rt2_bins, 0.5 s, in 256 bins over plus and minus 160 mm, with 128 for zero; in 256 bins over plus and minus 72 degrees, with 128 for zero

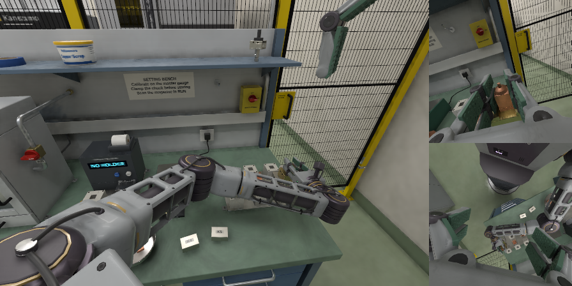R 352 28 610, 0 0 -100, 0 100 0, 112. L 751 172 192, 71 70 -12, 70 -71 -1, 24. Camera 101 56 653, 67 52 -52, 61 -79 0

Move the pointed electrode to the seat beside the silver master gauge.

0 128 128 128 128 128 128 0 128 128 118 128 129 128 255
